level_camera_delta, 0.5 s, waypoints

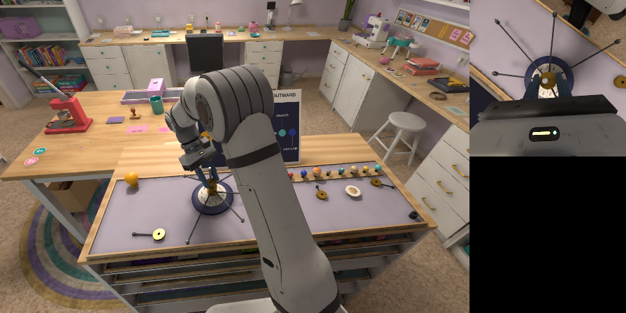R -79 558 491, 38 86 -33, -66 0 -75, 33. Base. Camera 658, 0 67 74, 100 0 0

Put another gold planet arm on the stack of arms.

R500500500500500500513 B500500500
